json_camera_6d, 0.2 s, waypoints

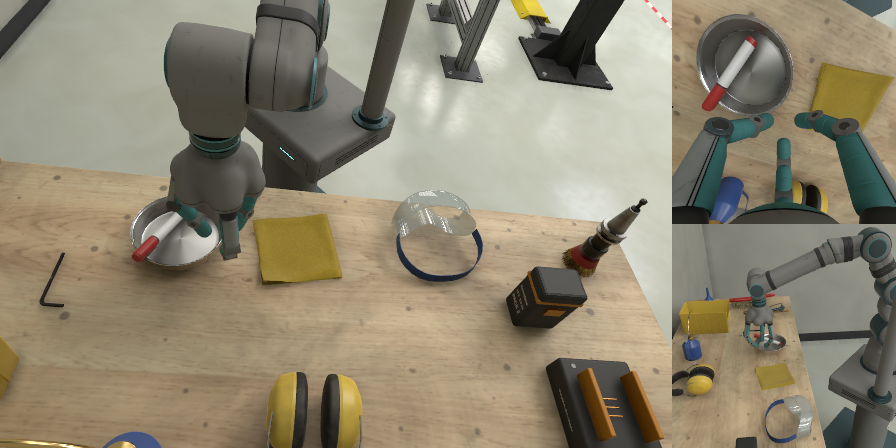R -174 12 672, -16 61 77, 98 21 3, 35, tips 0 -27 179, 24 14 179, -24 13 179. Camera 654, 15 -61 -78
{"arm": {"position": [-0.174, 0.012, 0.672], "rotation": [0.149, -0.760, 0.632, 0.977, 0.213, 0.027], "gripper": 0.035, "thumb": [0.000, -0.027, 0.179], "index": [0.024, 0.014, 0.179], "middle": [-0.024, 0.013, 0.179]}}

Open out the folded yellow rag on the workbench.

{"arm": {"position": [-0.143, 0.008, 0.689], "rotation": [-0.003, -0.786, 0.618, 0.989, 0.087, 0.116], "gripper": 0.033, "thumb": [0.000, -0.027, 0.179], "index": [0.023, 0.013, 0.179], "middle": [-0.023, 0.013, 0.179]}}
